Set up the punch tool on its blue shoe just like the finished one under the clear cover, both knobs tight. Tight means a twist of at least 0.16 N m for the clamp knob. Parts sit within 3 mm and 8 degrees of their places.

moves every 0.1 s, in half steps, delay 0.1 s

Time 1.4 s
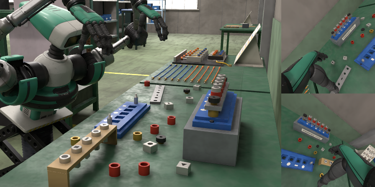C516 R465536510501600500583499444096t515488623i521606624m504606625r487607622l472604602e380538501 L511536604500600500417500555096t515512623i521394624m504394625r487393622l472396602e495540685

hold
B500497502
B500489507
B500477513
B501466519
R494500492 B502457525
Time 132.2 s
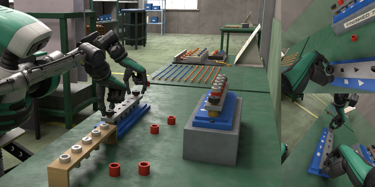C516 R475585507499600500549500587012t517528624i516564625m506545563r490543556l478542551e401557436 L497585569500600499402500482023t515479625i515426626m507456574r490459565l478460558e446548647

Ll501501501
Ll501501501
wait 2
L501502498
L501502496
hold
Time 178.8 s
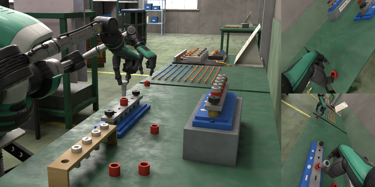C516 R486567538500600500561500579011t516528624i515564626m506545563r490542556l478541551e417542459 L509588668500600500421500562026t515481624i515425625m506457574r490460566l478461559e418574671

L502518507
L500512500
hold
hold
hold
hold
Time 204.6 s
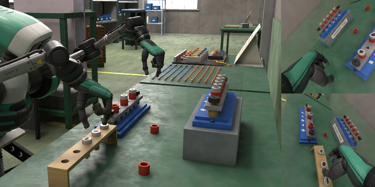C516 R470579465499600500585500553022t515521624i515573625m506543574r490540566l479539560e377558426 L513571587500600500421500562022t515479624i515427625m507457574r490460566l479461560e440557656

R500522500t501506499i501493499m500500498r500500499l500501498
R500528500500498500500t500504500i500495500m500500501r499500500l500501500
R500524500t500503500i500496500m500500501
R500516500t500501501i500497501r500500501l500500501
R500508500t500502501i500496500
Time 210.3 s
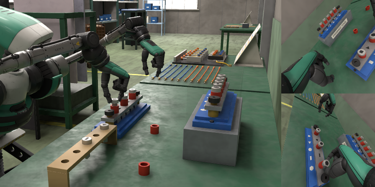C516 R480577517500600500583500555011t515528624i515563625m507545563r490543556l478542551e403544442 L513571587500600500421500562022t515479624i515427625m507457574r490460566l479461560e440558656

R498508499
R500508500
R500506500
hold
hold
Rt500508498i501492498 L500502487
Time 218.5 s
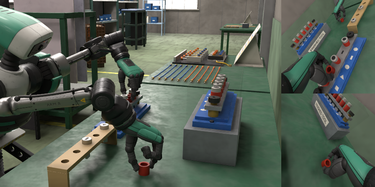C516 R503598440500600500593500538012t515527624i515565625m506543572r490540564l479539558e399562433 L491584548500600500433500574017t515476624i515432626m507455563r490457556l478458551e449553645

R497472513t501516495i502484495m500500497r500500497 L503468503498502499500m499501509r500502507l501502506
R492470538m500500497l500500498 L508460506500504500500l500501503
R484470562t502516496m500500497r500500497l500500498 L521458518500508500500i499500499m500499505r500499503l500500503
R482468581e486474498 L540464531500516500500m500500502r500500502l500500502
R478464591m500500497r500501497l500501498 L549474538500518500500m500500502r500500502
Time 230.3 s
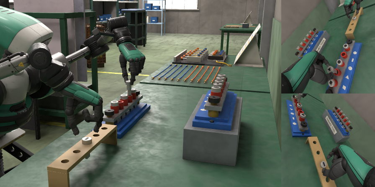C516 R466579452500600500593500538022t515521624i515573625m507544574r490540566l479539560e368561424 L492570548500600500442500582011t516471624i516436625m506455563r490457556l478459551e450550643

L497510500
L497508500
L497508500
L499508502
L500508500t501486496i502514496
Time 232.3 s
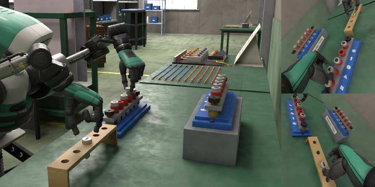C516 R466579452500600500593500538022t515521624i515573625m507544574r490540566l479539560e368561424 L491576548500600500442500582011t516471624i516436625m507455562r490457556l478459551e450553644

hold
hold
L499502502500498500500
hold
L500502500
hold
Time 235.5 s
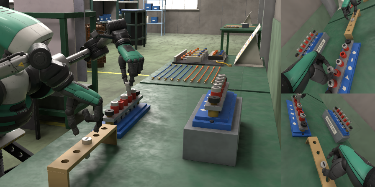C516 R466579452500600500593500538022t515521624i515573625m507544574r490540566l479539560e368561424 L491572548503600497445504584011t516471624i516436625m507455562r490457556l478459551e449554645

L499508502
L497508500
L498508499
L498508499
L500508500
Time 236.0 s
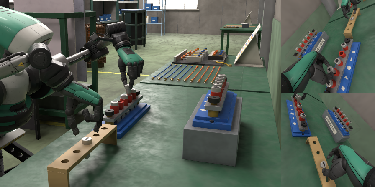C516 R466579452500600500593500538022t515521624i515573625m507544574r490540566l479539560e368561424 L491574548503600497445504583011t516471624i516436625m507455562r490457556l478459551e449555645

L500506500
L500506500
L500506500e497494500
L500504500
L497504500
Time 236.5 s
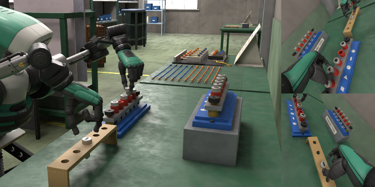C516 R466579452500600500593500538022t515521624i515573625m507544574r490540566l479539560e368561424 L491576548503600497445504583011t516471624i516436625m507455562r490457556l478459551e449555646

L499506502
L500508500
L500500500
hold
hold
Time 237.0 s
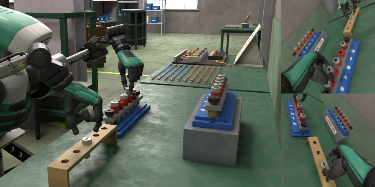C516 R466579452500600500593500538022t515521624i515573625m507544574r490540566l479539560e368561424 L491576548503600497445504583011t516471624i516436625m507455562r490457556l478459551e449555646

hold
hold
L500500500
hold
hold
hold
L500502500
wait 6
L500494500
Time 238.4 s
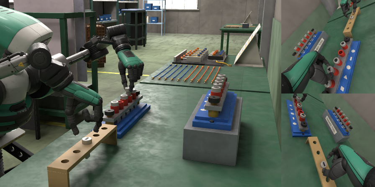C516 R466579452500600500593500538022t515521624i515573625m507544574r490540566l479539560e368561424 L491576548503600497445504583011t516471624i516436625m507455562r490457556l478459551e449555646

L498486499
L498480499
L499478502
L499478502
L500478500
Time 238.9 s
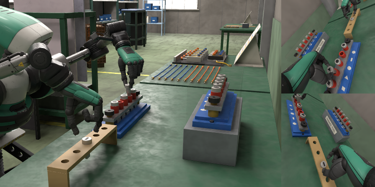C516 R466579452500600500593500538022t515521624i515573625m507544574r490540566l479539560e368561424 L491573548503600497445504583011t516471624i516436625m507455562r490457556l478459551e449554645

L500480500
L498482499
L498488499
hold
hold
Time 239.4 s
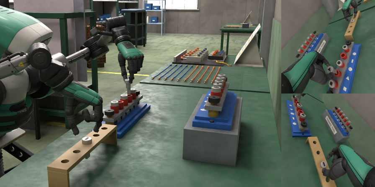C516 R466579452500600500593500538022t515521624i515573625m507544574r490540566l479539560e368561424 L491569548503600497445504584011t516471624i516436625m507455562r490457556l478459551e449552644

hold
L499500502
L499500504500498500500
L499504504
L499506502
L498508499
L498508499
L500510500
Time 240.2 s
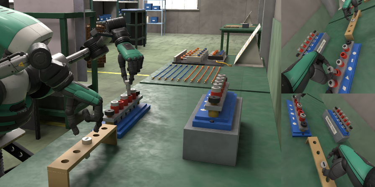C516 R466579452500600500593500538022t515521624i515573625m507544574r490540566l479539560e368561424 L491570548503600497444504583011t516471624i516436625m507455562r490457556l478459551e449553645

L500508500
L499508502
L499508502t502484496
L499508502
L497508500
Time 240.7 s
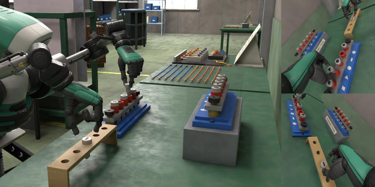C516 R466579452500600500593500538022t515521624i515573625m507544574r490540566l479539560e368561424 L491573548503600497444504583011t516471624i516436625m507455562r490457556l478459551e449554645

L498508499
L500508500t502485496i502515495
L500508500
L499506502
L499504502t501486496i501514495
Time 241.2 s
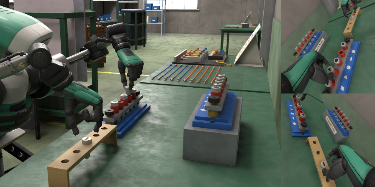C516 R466579452500600500593500538022t515521624i515573625m507544574r490540566l479539560e368561424 L491575548503600497444504583011t516471624i516436625m507455562r490457556l478459551e449555646

L500504500
L498504499
L498504499
L500504500
L499504502
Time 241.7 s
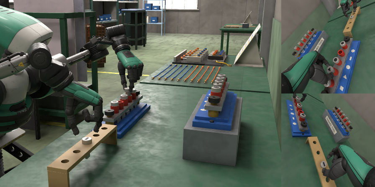C516 R466579452500600500593500538022t515521624i515573625m507544574r490540566l479539560e368561424 L491577548503600497444504583011t516472624i515436625m507455562r490457556l478459551e449556646

L499506502t501485495i502515495e496494502
L500508500
L498506499
L499510502
L500508500t501484496i503516495
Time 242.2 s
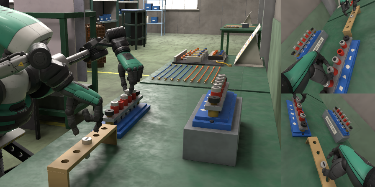C516 R466579452500600500593500538022t515521624i515573625m507544574r490540566l479539560e368560424 L490579548503600497445504583011t516472624i515436625m507455562r490457556l478459551e448555647

L500508500
hold
hold
hold
R500512500 Lt501488497i502513497
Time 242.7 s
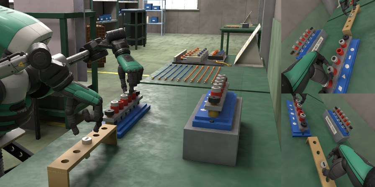C516 R466579452500600500593500538022t515521624i515573625m507544574r490540566l479539560e368560424 L490581548503600497444504583011t516471624i516436625m507455562r490457556l478459551e448556647

R500524500t500504500i500496500r500500499l500500499 L499498502t500496499i500504499
R500528500t500502500i500498500r500501500l501500500 Lt500501500i500499500
R500522500t500507500i500493500 L500496500t500502500
R500514500t500504500i500496500r500500501 L500486500t500502500i500499500
R500508500i500495500 L502472501t500502500i500498500
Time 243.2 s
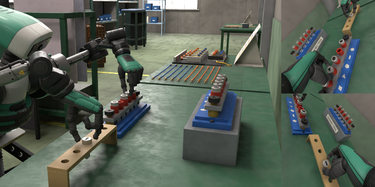C516 R466584452500600500593500538017t515524624i515570625m507544574r490540566l479539560e367562424 L491580548503600497444504583014t516473624i516434625m507455562r490457556l478459551e448556647

Rt500503500i500495500 L512464502t500505500i500494500m500501502r500501501l500501501
Rt501504499i501495499r500500499l500500499 L529464503502500501500t500505500m500501505r500503503l501502503
Rt501510498i502489497m500500497r500500497l500500498 L559472505m500501506r500502506l501502505
R498500499t502516495i503484494l500500497 L583482507502500504500i499498500m500500506
R500486500i502485495m500500497r500500497 L594490509m500500506r500500503e525492458
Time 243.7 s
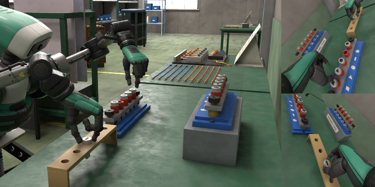C516 R466585452500600500593500538011t515528624i516565625m507544573r490540565l479539559e367563424 L497572549502600498444503583021t516478624i516429625m507456567r490460559l479461554e451554643

R500468500t501516495i502484495m500500497r500500497l501500497 L593494507502500501500m500500505r500500502l500500502e522492458
R500442500m500500497r500500497 L580496507m500501503r500500502e519494461
R500426503m500500497r500500497l500500498 L565498507501500498500m500500502r500500502l500500502
R502432517m500500497r500500497l500500498 L545500506r500500502l500500502
R506448536 L527500505500498500500t499500500r500500502
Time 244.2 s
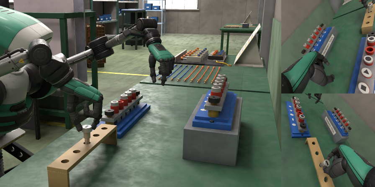C516 R466574452500600500593500538010t515529624i516564625m507544568r490540561l479539555e370559424 L520571551500600499445500583022t516479624i515427625m507457573r490460564l478461558e457552632

R514462564m500500497r500501498l500501498e528466513 Lr500500502
R521472588e536464517 L502498501501500498500
R522482602e543464520 Ll501500501
R522488605t502515496m500501498r499501499l500501499e548466524 L500500500
R522488605e545464527
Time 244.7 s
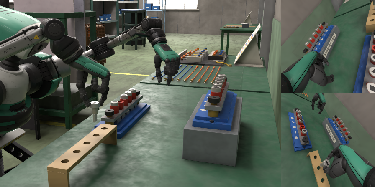C516 R470565470500600500593500538010t515529624i515564625m507544564r491541558l479540552e379551428 L523571552500600500444500583022t515479624i515427625m507456574r490460566l478461559e458552630

R523490603e548464533
R523488603r500501499l500501499e550464537
R522490605498500499500e552466541
R522488605e551464548
R521490603e550466552
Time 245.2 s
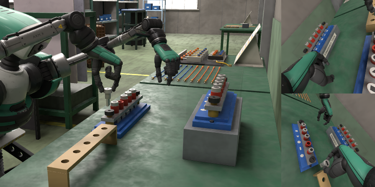C516 R477562499500600500593500538010t515529624i515564625m507545563r490542556l478542551e393541438 L523571552500600500444500583022t515479624i515427625m507456574r490460566l479461560e458552630

R522494599e549472554
R520500595e545474556
R515514575e535486542
R512524551e524496528
R505526525e512502510
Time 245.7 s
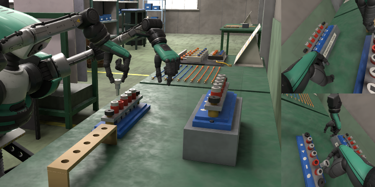C516 R482563524500600499592501538010t515529624i516564625m507545563r490542556l478542551e405533452 L523571552500600500444500583022t515479624i515427625m507456574r490460566l479461560e458552630

R501522508t503516495i502485495r500501499e504506498
R497510500e499504494
Re498502496
R500498500
hold
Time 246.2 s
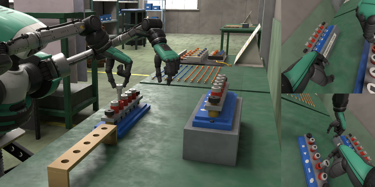C516 R483567527500600500593500538010t516529624i515564625m507545563r490543556l478542551e407534453 L523571552500600500444500583022t515479624i515427625m507456574r490460566l479461560e458552630

hold
R499500502
R499502502
R499506502
R498508499
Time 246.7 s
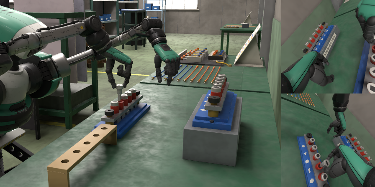C516 R483568528500600500592500538010t516529624i515564625m507545563r490543556l478542551e407534454 L523571552500600500444500583022t515479624i515427625m507456574r490460566l479461560e458552630

R498508499
R498508499
R499508502
R499508502
R500508500t501516495
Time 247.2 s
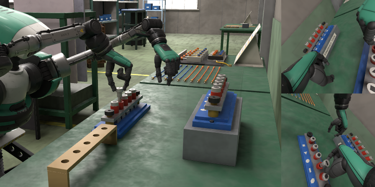C516 R483571528500600500593500538010t516529624i515564625m507545563r490543556l478542551e407535453 L523571552500600500444500583022t515479624i515427625m507456574r490460566l479461560e458552630

R500508500
R498508499
R497508500
R499508502
R500508500
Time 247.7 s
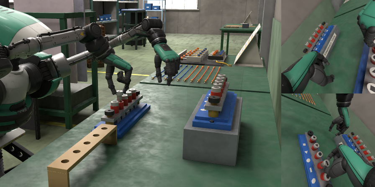C516 R483573528500600500592500538010t515529624i515564625m507545563r490543556l478542551e407536452 L523571552500600500444500583022t515479624i515427625m507456574r490460566l479461560e458552630

R500506500
R498506499
R497506500
R499504502
R500504500
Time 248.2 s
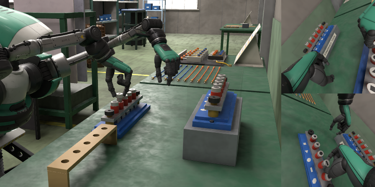C516 R483575528500600500593500538010t515529624i515564625m507545563r490543556l478542551e408537452 L523571552500600500444500583022t515479624i515427625m507456574r490460566l479461560e458552630

R500504500
R500504500
R500502500e497496500
R497504500e496496499
R497506500e498500499
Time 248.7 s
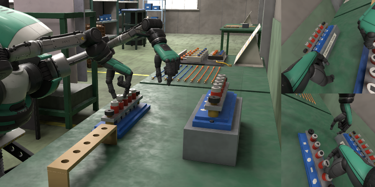C516 R483577528500600500592500538010t515529624i515564625m507545563r490543556l478542551e408537452 L523571552500600500444500583022t515479624i515427625m507456574r490460566l479461560e458552630

R500510500e500504497
R500508500e497500497
R500508500
R499506502
hold
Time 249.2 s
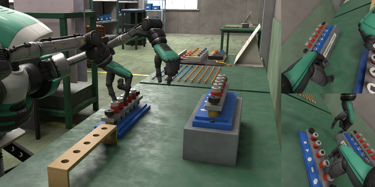C516 R483579528500600500592500538010t516529624i515564625m507545563r490543556l478542551e407537452 L523571552500600500444500583022t515479624i515427625m507456574r490460566l479461560e458552630

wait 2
Rt500508498i501492498
R498498499t501500500i500500501
Rt500499500i500501500
R500498500t500498500i500501500
R499488502t500498500i500501499
R500478500t500497500i500502500
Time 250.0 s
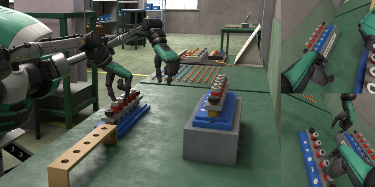C516 R483579528500600500592500538014t515527624i515566625m507545563r490543556l478542551e407537451 L523571552500600500444500583022t515479624i515427625m507456574r490460566l479461560e458552630

R502472491t500495500i500506500m500499504r500499504l501498502
R508474478m500499506r500499503l500499503
R516480456m499500507r500498507l501498506
R522484440t500498500m499500506r500499504l500499504
R520488439m500500505
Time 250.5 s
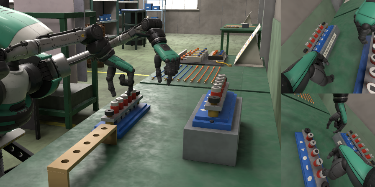C516 R485573521500600500593500538021t515522624i515572625m506544569r490541561l479540555e406537450 L523571552500600500444500583022t515479624i515427625m507456574r490460566l479461560e458552630

R517490449502502501500m500500502r500500502l500500502e489510483
R512492463m500500502e491504489
R508494478m500500502r500500502e495500496
R503498490r500500502l500500501
hold
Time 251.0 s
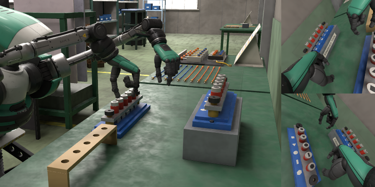C516 R489571510499600500593500537022t515521624i515573625m506543574r490541564l478540558e404540446 L523571552500600500444500583022t515479624i515427625m507456574r490460566l479461560e458552630

Rl500500501
Rr500500501
R500500500
R511500496l501499501
R525498492
R547498484500500497500
R564498480
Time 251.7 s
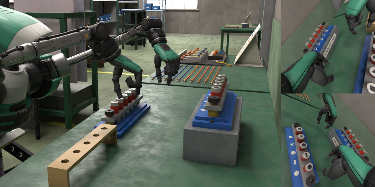C516 R492571509499600500593500537022t515521624i515573625m506544574r490541566l479539560e405540447 L523571552500600500444500583022t515479624i515427625m507456574r490460566l479461560e458552630

R565500479
R555500484e531504528
R537498490
R521496494
R508498496
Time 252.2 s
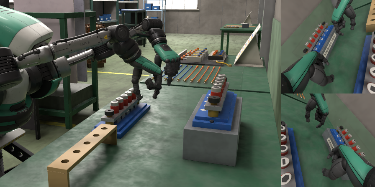C516 R507571505500600500593500537022t515521624i515573625m506544574r490540566l479539560e413542454 L523571552500600500444500583022t515479624i515427625m507456574r490460566l479461560e458552630

hold
R500500500
hold
hold
hold
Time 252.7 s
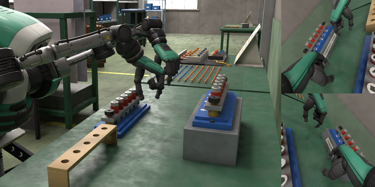C516 R508571504500600500593499537022t515521624i515573625m506544574r490540566l479539560e414543454 L523571552500600500444500583022t515479624i515427625m507456574r490460566l479461560e458552630

hold
hold
hold
hold
hold
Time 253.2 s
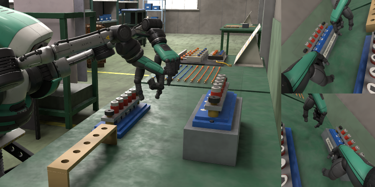C516 R508571504501600500593499537022t515521624i515573625m506544574r490540566l479539560e414543454 L523571552500600500444500583022t515479624i515427625m507456574r490460566l479461560e458552630

done
